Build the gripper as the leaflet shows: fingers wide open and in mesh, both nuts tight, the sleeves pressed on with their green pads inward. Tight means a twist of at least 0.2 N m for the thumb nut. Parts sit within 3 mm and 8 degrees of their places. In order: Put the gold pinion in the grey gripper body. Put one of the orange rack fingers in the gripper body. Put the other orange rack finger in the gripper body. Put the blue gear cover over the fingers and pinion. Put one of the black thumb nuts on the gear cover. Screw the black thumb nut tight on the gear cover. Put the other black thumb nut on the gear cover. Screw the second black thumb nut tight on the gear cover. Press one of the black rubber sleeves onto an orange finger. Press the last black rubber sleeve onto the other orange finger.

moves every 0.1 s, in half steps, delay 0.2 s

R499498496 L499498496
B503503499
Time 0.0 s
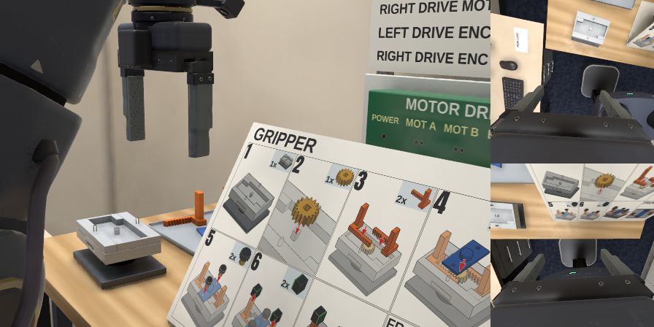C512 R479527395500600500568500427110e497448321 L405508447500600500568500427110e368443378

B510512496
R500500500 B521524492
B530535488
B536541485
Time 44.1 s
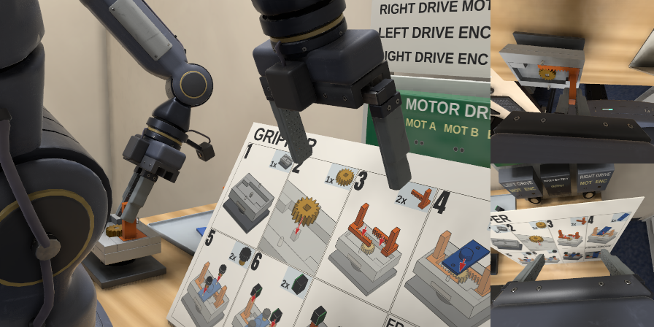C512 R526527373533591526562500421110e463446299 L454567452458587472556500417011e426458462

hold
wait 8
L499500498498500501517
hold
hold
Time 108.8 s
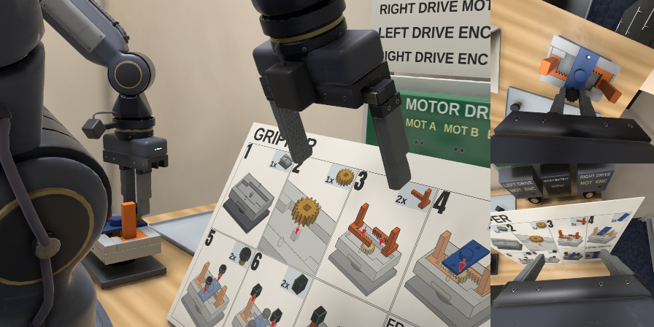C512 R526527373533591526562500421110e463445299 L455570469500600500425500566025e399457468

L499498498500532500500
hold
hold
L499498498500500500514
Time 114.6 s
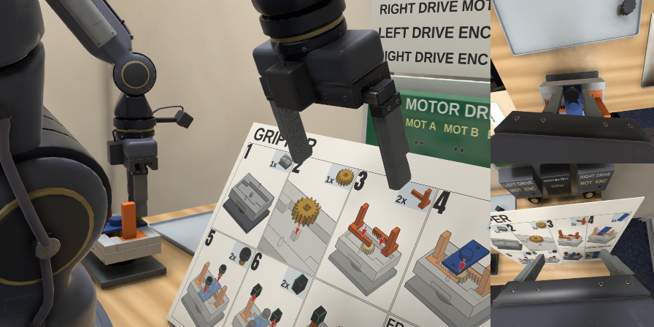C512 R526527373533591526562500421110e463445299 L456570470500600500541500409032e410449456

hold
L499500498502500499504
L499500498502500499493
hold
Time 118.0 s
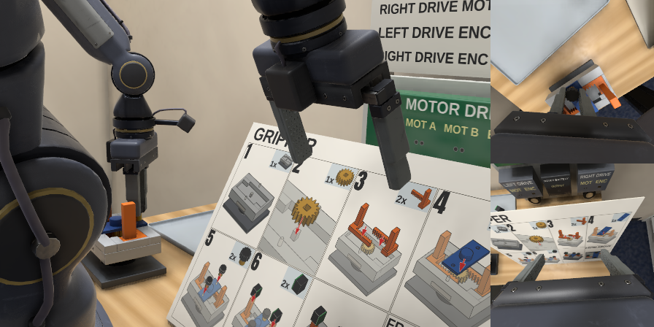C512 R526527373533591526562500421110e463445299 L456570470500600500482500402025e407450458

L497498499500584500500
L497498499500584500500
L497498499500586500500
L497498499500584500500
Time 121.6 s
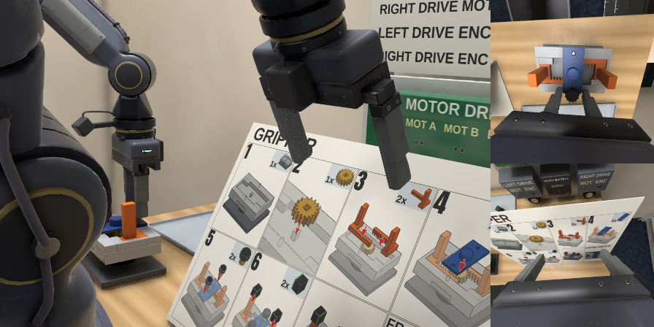C512 R526527373533591526562500421110e463445299 L455570470499600500449500586039e399457468

L498498501502436499500
L499498498500434500500
L499500498500434500500
L500500500500436500500
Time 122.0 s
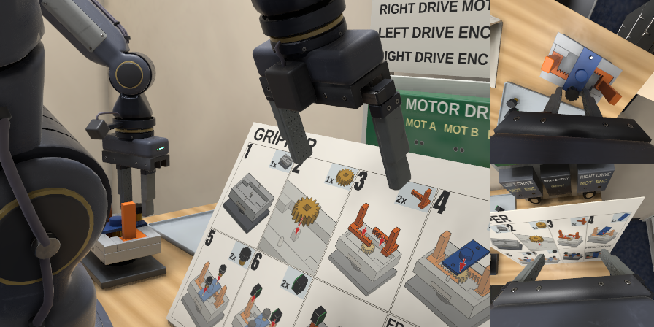C512 R526527373533591526562500421110e463445299 L455570470500600500413500549039e400456466

L499498498500434500500
L497498499500434500500
L497498499500436500500
L497498499500434500500
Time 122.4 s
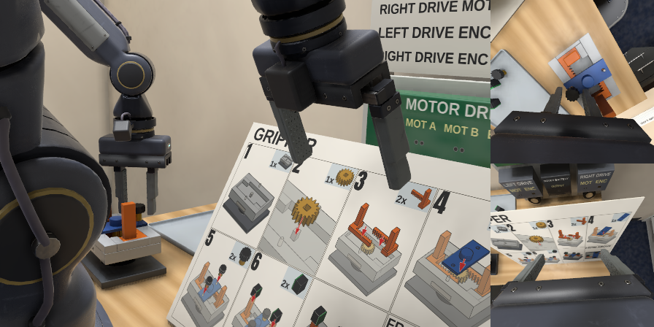C512 R526527373533591526562500421110e463445299 L455570470500600500400500505039e402454464

L499498498500434500500
L499500498500436500500
L499500498500434500500
L499498498500434500500
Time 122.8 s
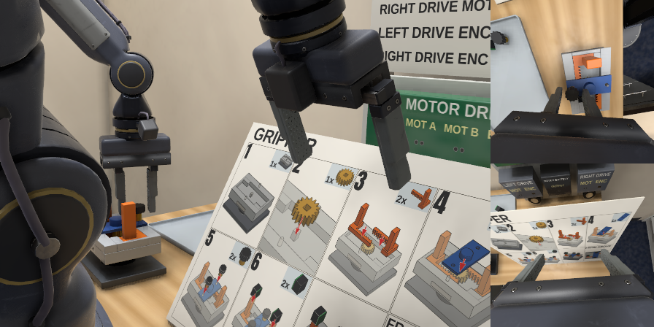C512 R526527373533591526562500421110e463445299 L455570470500600499409500459039e404453462

L499498498500434500500
L497498499500436500500
L497500499500436500500
L499500498501436502500
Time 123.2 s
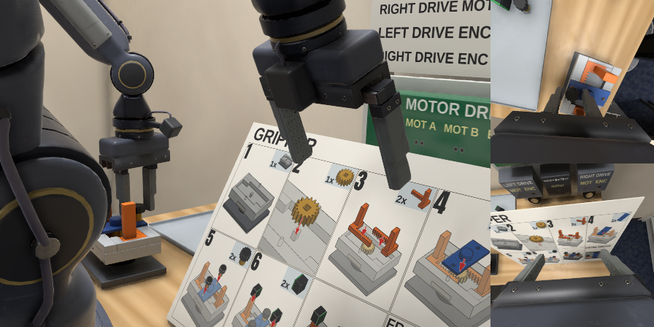C512 R526527373533591526562500421110e463445299 L455570470500600499437500422039e405452460

L499500498501434502500
L499498498500434500500
L497498499502436499500
L498498501500434500500
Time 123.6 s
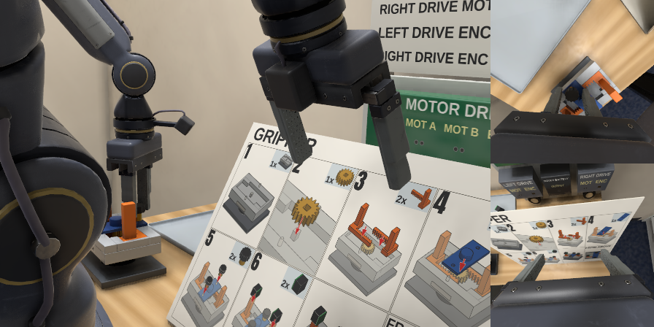C512 R526527373533591526562500421110e463445299 L455570469500600500478500402039e408451458

L498498501500434500500
L498498501500434500500
L497500499500448500500
L499500498500474500500
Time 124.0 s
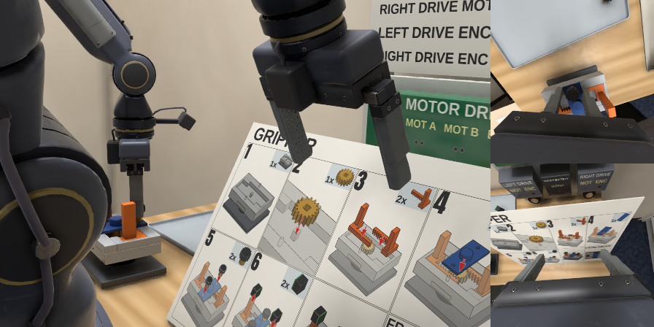C512 R526527373533591526562500421110e463445299 L455570470500600500524500403039e409449456

hold
hold
L497498499
hold
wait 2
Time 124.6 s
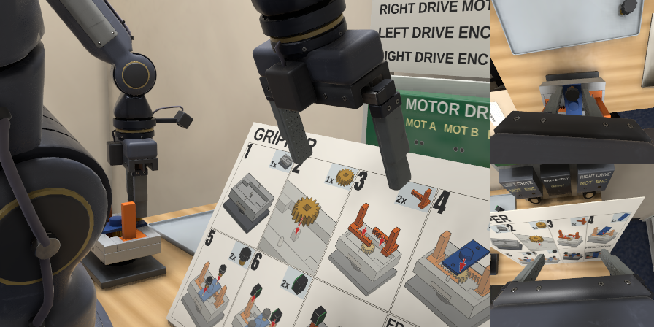C512 R526527373533591526562500421110e463445299 L455570470500600500541500409039e410449455

L497500499500500500493
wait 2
L499498498500500500504
L499498498500500500504
L500498500502500499504
L500498500502500499504
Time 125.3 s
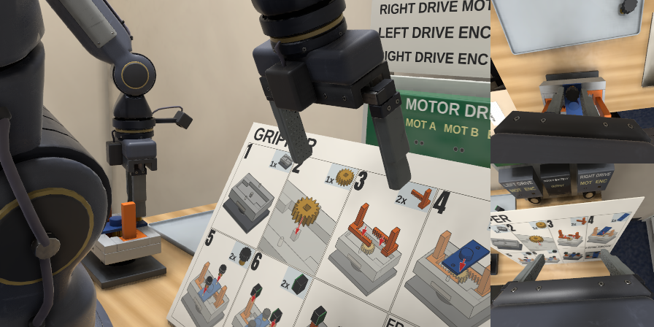C512 R526527373533591526562500421110e463445299 L455570470500600500541500409032e410449455

hold
hold
L497500499500500500493
hold
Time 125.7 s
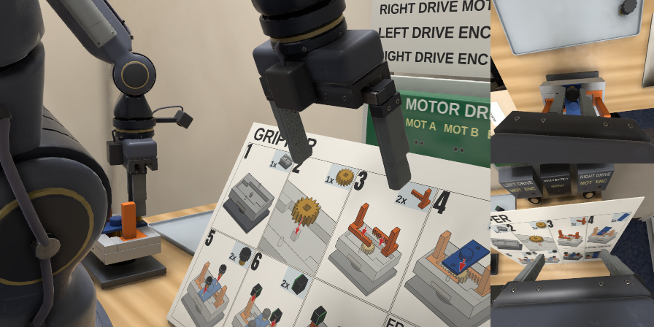C512 R526527373533591526562500421110e463445299 L455570470500600500541500409026e410449455

hold
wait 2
L497498499499500498493
L497498499499500498504
hold
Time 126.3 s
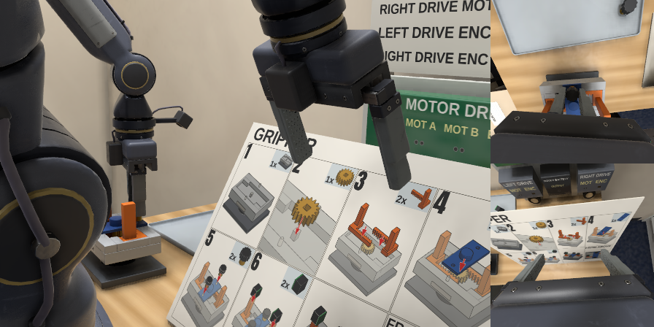C512 R526527373533591526562500421110e463445299 L455570470500600500541500409025e410449455

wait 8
L499498498
hold
hold
hold
hold
hold
hold
L497498499500518500500
L497498499500550500500
L497498499500574500500
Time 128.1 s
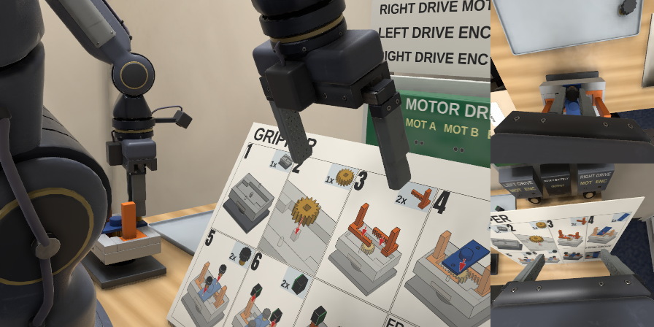C512 R526527373533591526562500421110e463445299 L455570470500600500541500409025e410449455

L499498498500582500500
L499498498500586500500
L499498498500584500500
L499498498500582500500
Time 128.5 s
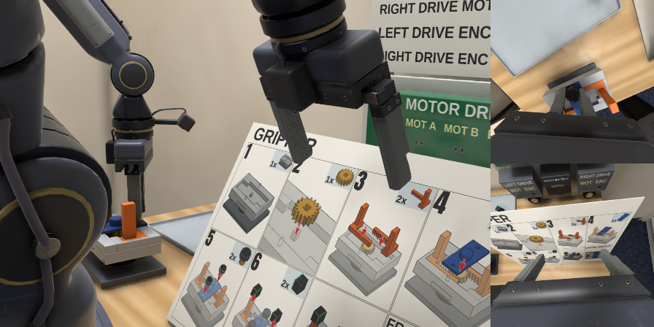C512 R526527373533591526562500421110e463445299 L455570470501600500497500400025e408450457

L499498498500584500500
L499498498500586500500
L499498498500584500500
L499498498500584500500
